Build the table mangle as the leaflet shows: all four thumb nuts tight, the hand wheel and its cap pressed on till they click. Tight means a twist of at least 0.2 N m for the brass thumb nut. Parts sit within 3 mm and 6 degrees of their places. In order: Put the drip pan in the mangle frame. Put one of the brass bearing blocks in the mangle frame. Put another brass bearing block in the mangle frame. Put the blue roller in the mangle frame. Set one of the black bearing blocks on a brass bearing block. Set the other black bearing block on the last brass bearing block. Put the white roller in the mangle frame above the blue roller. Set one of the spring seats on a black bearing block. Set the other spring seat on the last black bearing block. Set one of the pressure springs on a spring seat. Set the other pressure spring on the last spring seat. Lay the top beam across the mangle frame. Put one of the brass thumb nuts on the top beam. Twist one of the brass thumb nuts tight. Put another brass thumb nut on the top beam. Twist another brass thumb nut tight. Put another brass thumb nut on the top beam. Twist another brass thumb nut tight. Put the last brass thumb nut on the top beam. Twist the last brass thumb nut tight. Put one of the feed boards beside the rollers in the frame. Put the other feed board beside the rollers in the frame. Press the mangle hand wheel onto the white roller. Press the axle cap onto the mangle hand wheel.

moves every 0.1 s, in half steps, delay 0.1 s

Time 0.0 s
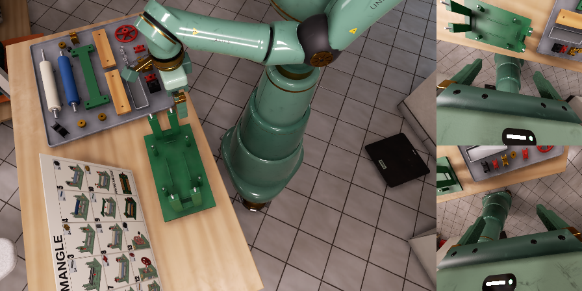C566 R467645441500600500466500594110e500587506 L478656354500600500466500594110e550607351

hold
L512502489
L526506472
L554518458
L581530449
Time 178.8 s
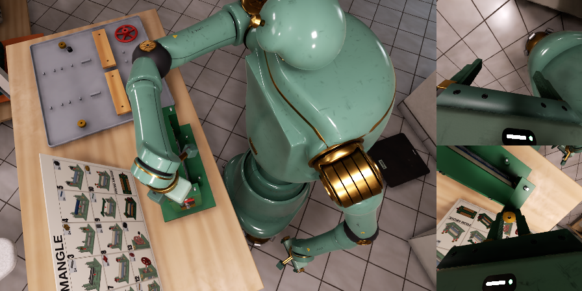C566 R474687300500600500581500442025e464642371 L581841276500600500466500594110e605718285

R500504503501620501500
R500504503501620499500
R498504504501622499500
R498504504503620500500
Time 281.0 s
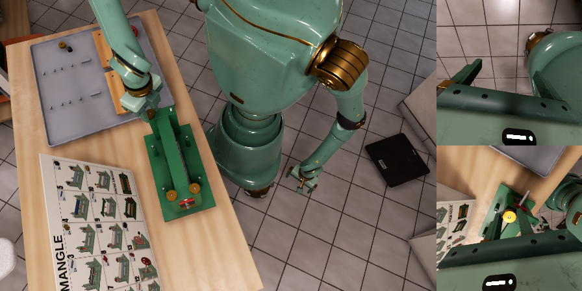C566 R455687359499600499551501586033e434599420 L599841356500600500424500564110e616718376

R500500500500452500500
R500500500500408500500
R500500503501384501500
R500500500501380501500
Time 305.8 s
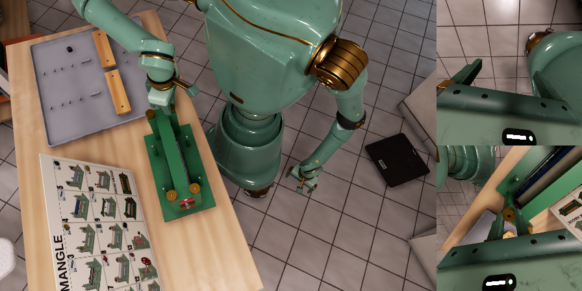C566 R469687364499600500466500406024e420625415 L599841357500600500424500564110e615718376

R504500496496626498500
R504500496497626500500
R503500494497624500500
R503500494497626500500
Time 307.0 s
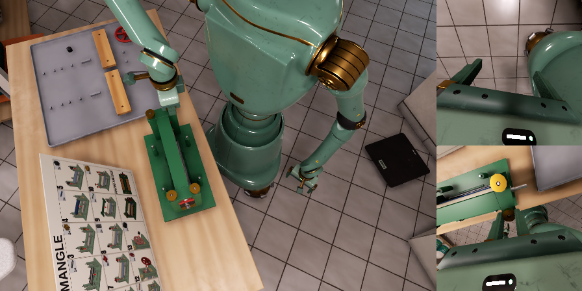C566 R470687364500600500475500597024e436598417 L599841356500600500424500564110e616718376

R496498498497552503500
hold
hold
hold
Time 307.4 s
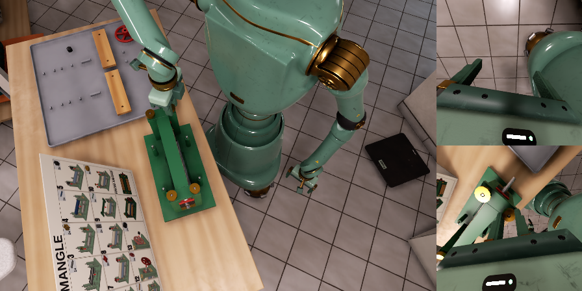C566 R470687363500600500530501596024e441594417 L599841356500600500424500564110e615718376

R494498500499502501514
R494498500499502501509
hold
R500500500
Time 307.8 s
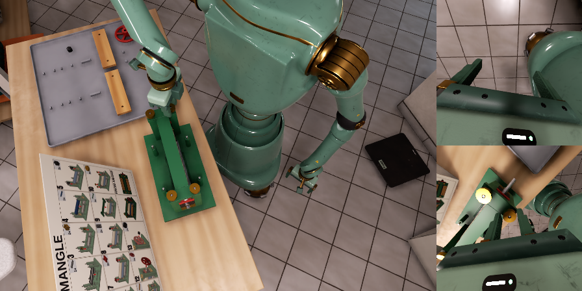C566 R469687363499600499530501595033e441594418 L599841356500600500424500564110e615718376

R501500499500474500500
R500500500501430501500
R500500500501396501500
R501500501500384500500
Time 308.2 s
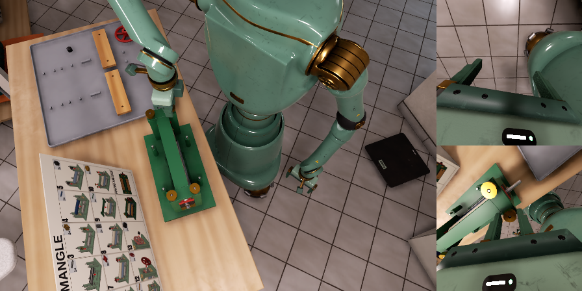C566 R470687363499600499499501600033e438596417 L599841356500600500424500564110e615718376

R501500501500382500500
R500500500501384501500
R500500500501384501500
R500500500503384500500
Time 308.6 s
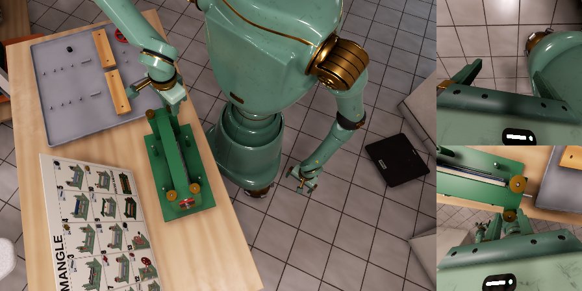C566 R470687363499600499424500565033e429606417 L599841356500600500424500564110e615718376

R500500500503382500500
R500500500501382501500
R501500501500382500500
R501500501500384500500
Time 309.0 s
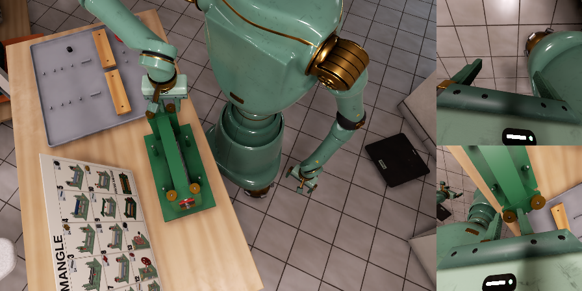C566 R470687363499600499401499486033e423616416 L599841356500600500424500564110e615718376

R500500500501384501500
R500500500501382501500
R500500500501382501500
R501500501501384501500e490552490
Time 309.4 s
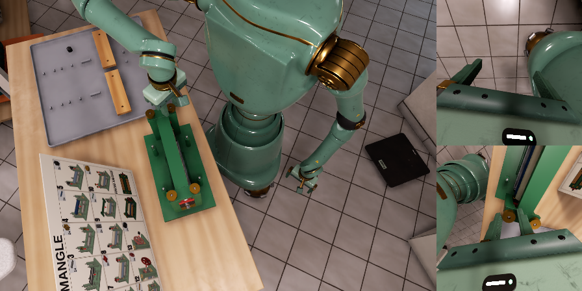C566 R469687363499600499445499417033e420626415 L599841356500600500424500564110e615718376

R501500501501384501500
R501500501503382500500
R500500500500382500500
R500500500500384500500
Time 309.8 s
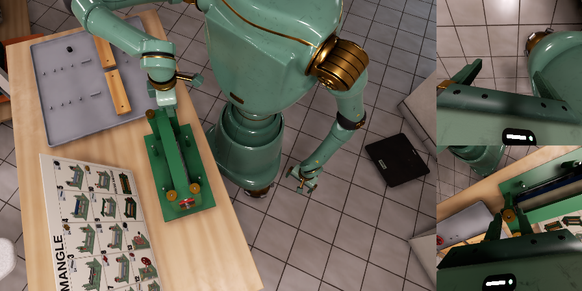C566 R469687363499600499526500403033e418636413 L599841356500600500424500564110e616718376

R500500500501384501500e500550489
R501500499501384501500
R503500500501384501500
R501500501500384500500
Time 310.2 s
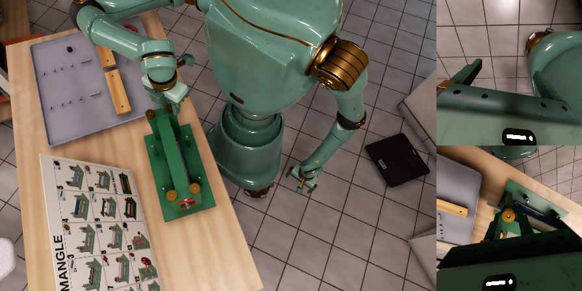C566 R469687363499600499589500455033e418647411 L599841356500600500424500564110e616718376

R501500501500382500500e504530496
R500500500501382501500e503514497
R500500500501408501467e501502499
R501500501500454500500
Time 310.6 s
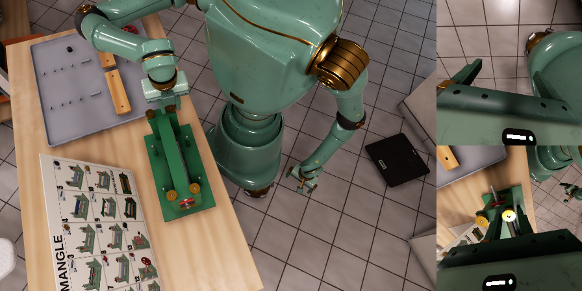C566 R470687363499600499593501536033e419652410 L599841356500600500424500564110e615718376

R500500500500488500500
hold
R501500501500526500500
R501500501500572500500
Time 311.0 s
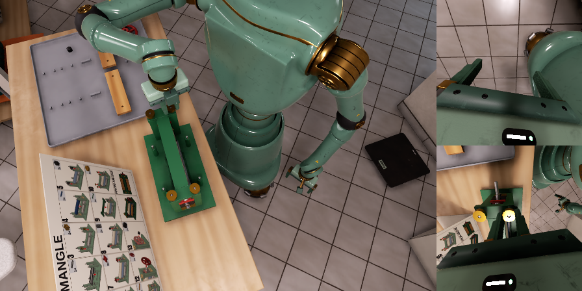C566 R470687363499600499589501546024e419653410 L599841356500600500424500564110e615718376

R501500501500606500500
R501500501499620499500
R501500501499622499500e497456511
R503500503499620499500
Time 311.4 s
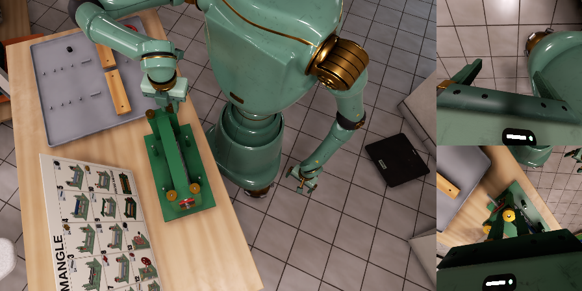C566 R469687363499600499596501473024e418644412 L599841356500600500424500564110e615718376

R503500503499622499500
R504500502499620499500
R504500502499620499500
R506500500499620499500
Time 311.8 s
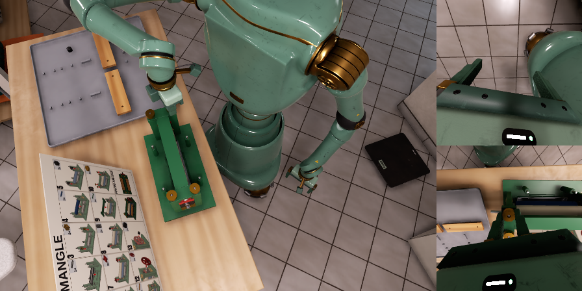C566 R469687363499600499542500409024e418634414 L599841356500600500424500564110e615718376

R506500500499622499500
R504500499499622499500
R504500499497620500500
R506500497497622500500e515458505
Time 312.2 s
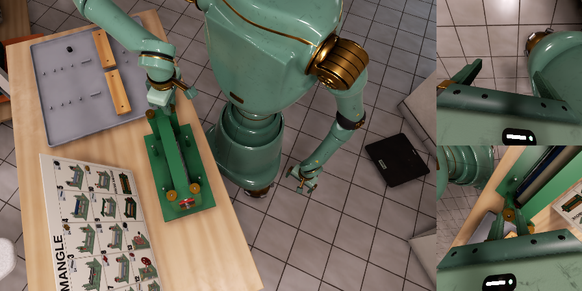C566 R469687364499600500459499409024e420624416 L599841357500600500424500564110e615718376

R504500496497622500500
R504500496497620500500
R503500494497620500500
R503500494497622500500
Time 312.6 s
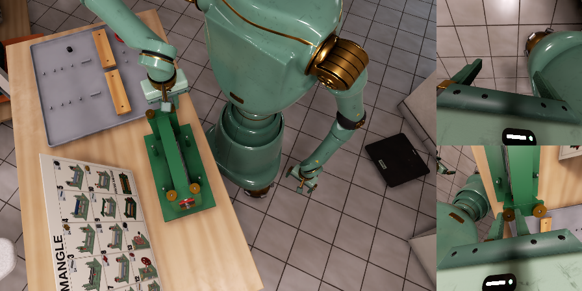C566 R469687364499600500404499472024e424615417 L599841357500600500424500564110e615718376

R502500496497622500500
R500500494496620501500
R500500494496620501500
R499500496497620500500e534460501
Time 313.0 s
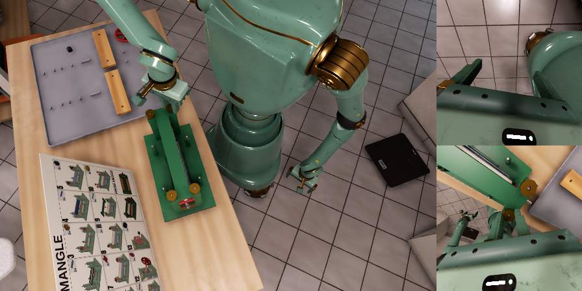C566 R470687364500600500416500555024e430605417 L599841357500600500424500564110e616718376

R497500494499622501500e523474501
R497500494499622501500e520480501
R497500497499620501500
R497500497499620501500
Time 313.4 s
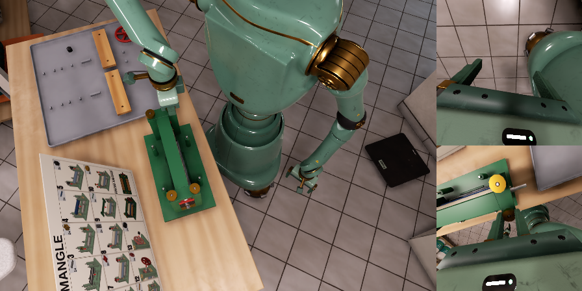C566 R470687363500600500487500599024e436598417 L599841357500600500424500564110e616718376

R496500498497596503500
R496500498497550503500
R496500498499514501500
hold
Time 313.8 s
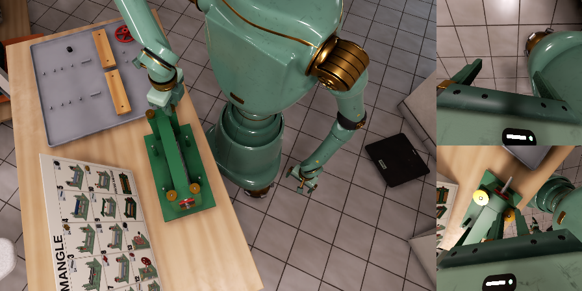C566 R470687363500600500539501592024e443592417 L599841356500600500424500564110e616718376

hold
R496500498499500501515
R496500498499500501509
hold
hold
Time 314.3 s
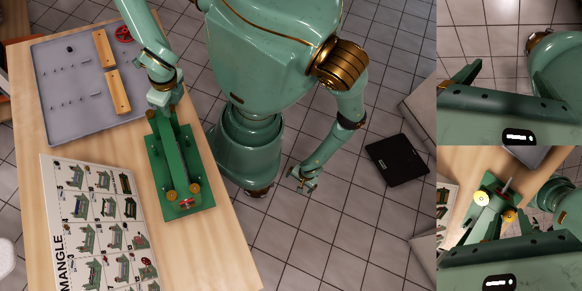C566 R470687363499600499540501592034e444592417 L599841356500600500424500564110e616718376

R501498501500476500500
R501498501500430500500
R501500501501396501500
R499500501501384501500
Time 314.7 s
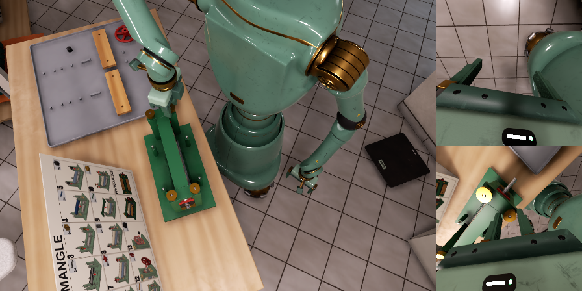C566 R470687363499600499519501598033e440594418 L599841356500600500424500564110e616718376

R500500500501384501500
R500500500501384499500
R501500501501382499500
R500500500501382501500
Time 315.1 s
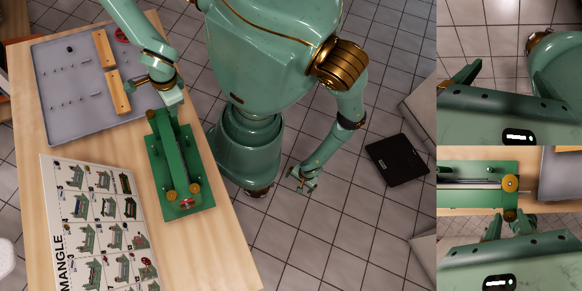C566 R470687363499600499440500580033e430604417 L599841356500600500424500564110e616718376

R501500501501384501500
R501500499501384501500
R500500500501384501500
R500500500501384501500
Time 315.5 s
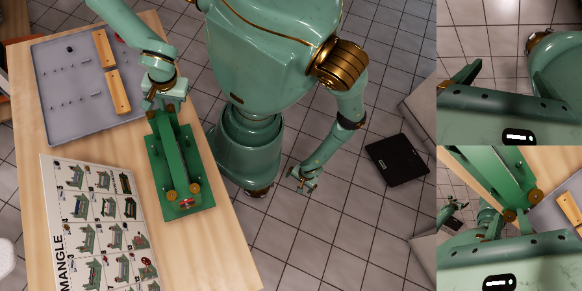C566 R470687363499600499400499508033e424615417 L599841356500600500424500564110e616718376

R501500501501382499500
R501500501503382500500
R501502501501384501500
R500500500501384501500
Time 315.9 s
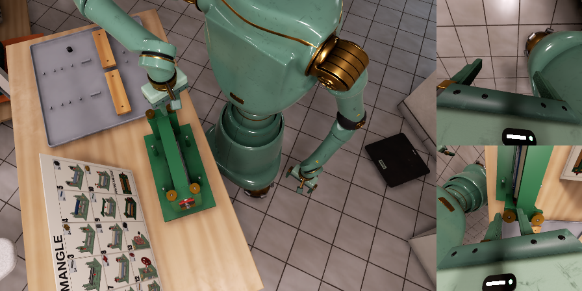C566 R470687363499600499428499430033e420624415 L599841356500600500424500564110e616718376

R500500500500382500500
R500500500500382500500
R501500501501384501500
R501500501501384501500
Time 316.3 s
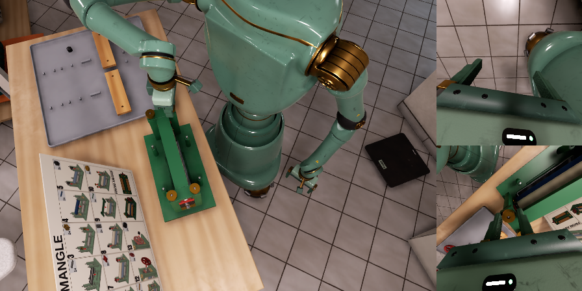C566 R469687363499600499505499400033e418634414 L599841356500600500424500564110e616718376

R501500499501382501500e497556489
R500500500500382500500
R500500500500384500500
R501500501501384501500
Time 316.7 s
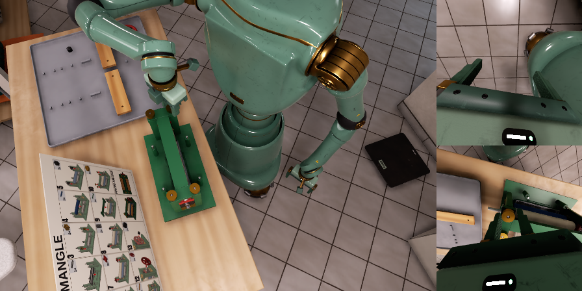C566 R469687363499600499578500437033e418645412 L599841356500600500424500564110e616718376

R501500501501382501500
R500500500501382501500e504530493
R500500500500408500467e503514497
R501500501500454500500
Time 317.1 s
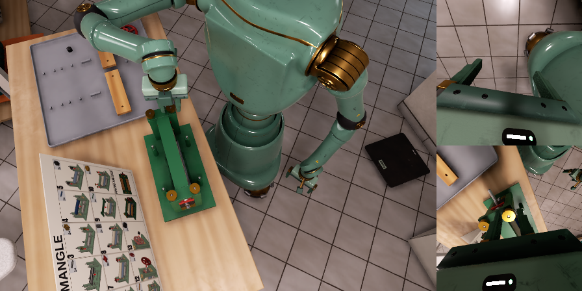C566 R469687363499600499599501517033e418652410 L599841356500600500424500564110e616718376

hold
hold
R501500501500526500500
R501500501500572500500
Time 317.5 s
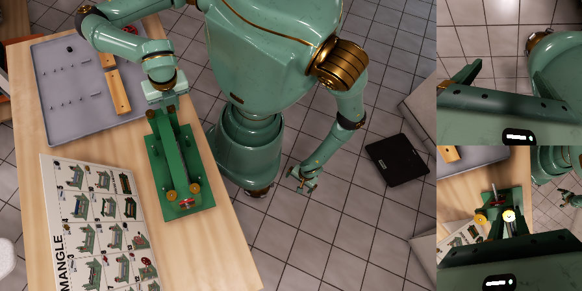C566 R469687363499600499593501536024e418653410 L599841356500600500424500564110e616718376

R501500501500606500500
R501500501500618500500
R501500501500620500500e497452511
R503500503499620499500
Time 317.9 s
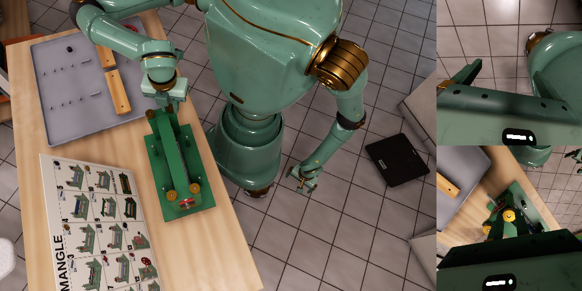C566 R469687363499600499597501474024e418644412 L599841356500600500424500564110e615718376

R504500502499620499500
R504500502499620499500
R504500502499622499500e507454507
R506500500499622499500
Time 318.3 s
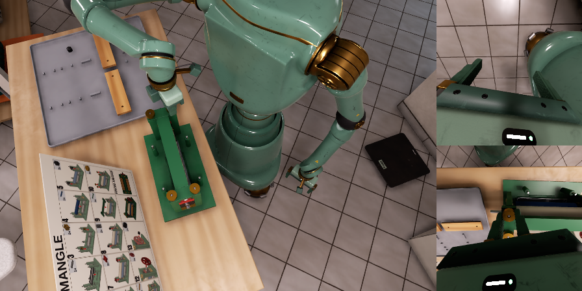C566 R469687363499600499544500410024e418634414 L599841356500600500424500564110e615718376

R504500499499620499500
R504500499497620500500
R504500499497622500500
R506500497497622500500
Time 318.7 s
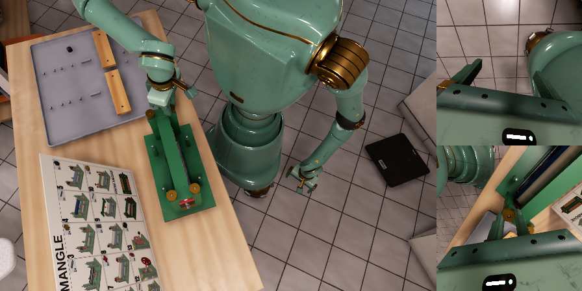C566 R469687364499600500461499408024e420625415 L599841357500600500424500564110e615718375

R504500496497620500500
R504500496497620500500
R503500494497622500500
R502500496497622500500
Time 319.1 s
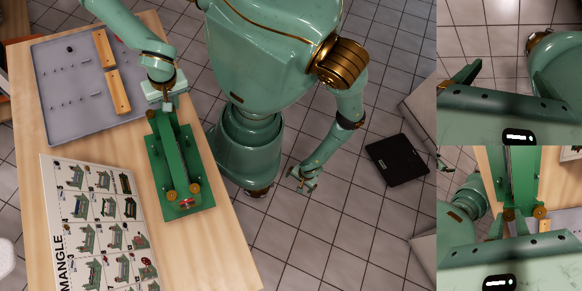C566 R469687364499600500405499469024e424615416 L599841357500600500424500564110e615718375

R500500494496620501500
R500500494496620501500
R500500494499620501500
R499500496499620501500e535460502
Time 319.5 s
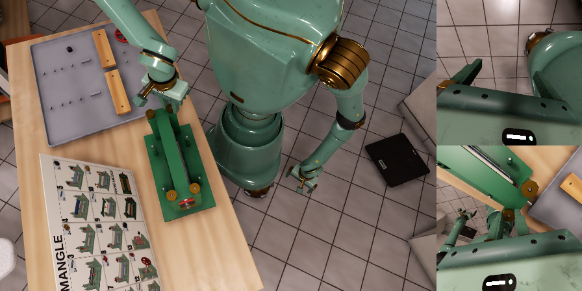C566 R470687364500600500414500551024e430605417 L599841357500600500424500564110e615718376

R499500496499622501500e527472502
R497500497499622501500
R497500497497620503500
R497500497497620503500
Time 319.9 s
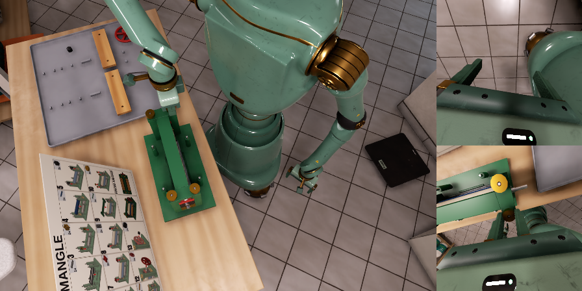C566 R470687363500600500483500598024e437597417 L599841356500600500424500564110e616718376

R496500498497594503500
R496500498499550501500
hold
hold
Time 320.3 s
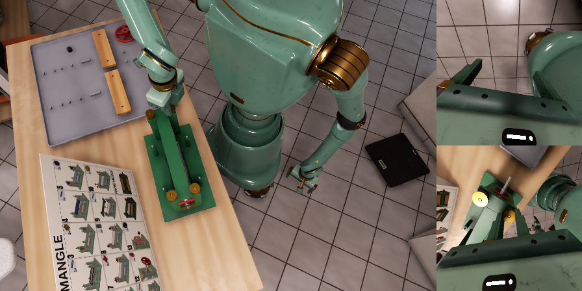C566 R470687363500600500545500589024e445591417 L599841356500600500424500564110e615718376

R497500500499500501515
R497500500499500501509
hold
R500498500
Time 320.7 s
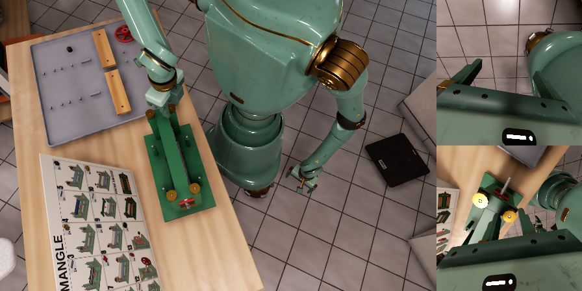C566 R470687363499600499546501589032e446590417 L599841356500600500424500564110e615718376

R500498500500490500500
R500498500500450500500
R500500500500408500500
R500500500500384500500
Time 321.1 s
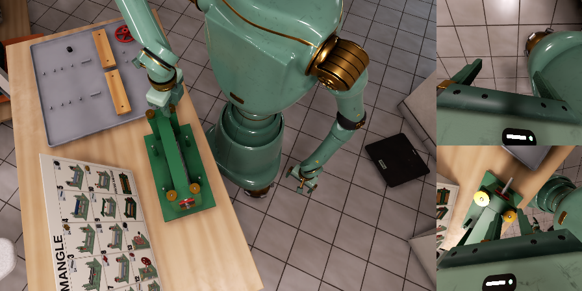C566 R470687363499600499533501594033e443592417 L599841356500600500424500564110e615718376

R500500500501380501500
R501500501501378501500
R501500501501380501500
R500500500503380500500
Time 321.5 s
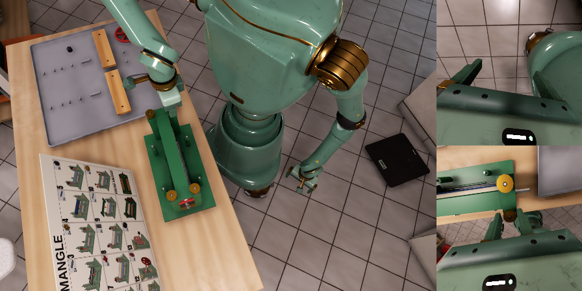C566 R470687363499600499451500587033e432602417 L599841356500600500424500564110e615718376

R500500500503378500500
R500500500500380500500
R501502501500380500500
R501500501501380501500
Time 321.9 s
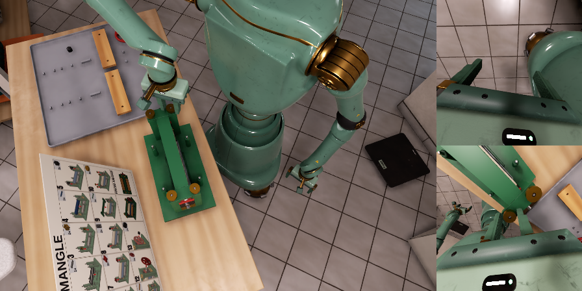C566 R470687363499600499404499528033e425613417 L599841356500600500424500564110e615718376

R500500500501380501500
R500500500501380501500
R500500500501380501500
R501500501501380501500
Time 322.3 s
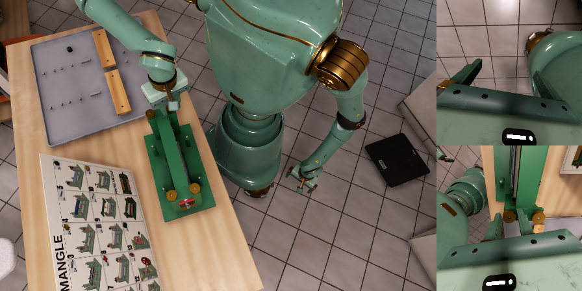C566 R470687363499600499423499436033e421623416 L599841356500600500424500564110e615718376

R501500501503380500500
R500500500503380500500
R500500500500386500467
R500500500500428500500
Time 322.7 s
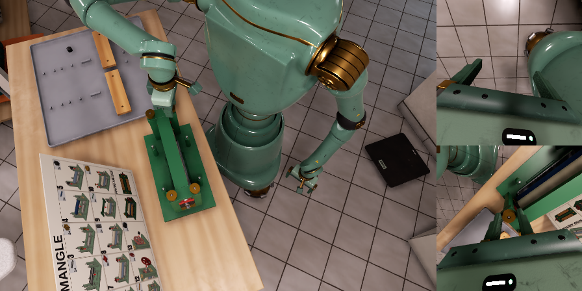C566 R470687363499600500499500400033e418632414 L599841356500600500424500564110e615718376

R500500497499472501500
hold
R500500497500508500500
R500500497500548500500
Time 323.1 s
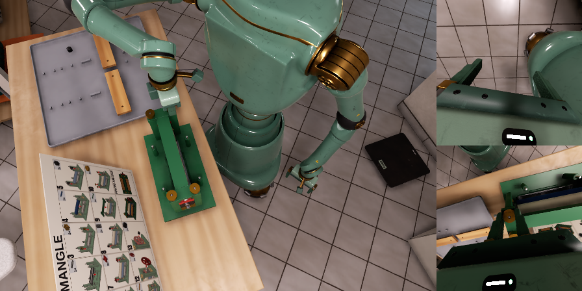C566 R470687363499600499532500405024e418636413 L599841356500600500424500564110e615718376

R500500497500588500500
R500500497497610500500
R500500497497616500500e507460507
R499500499497616500500
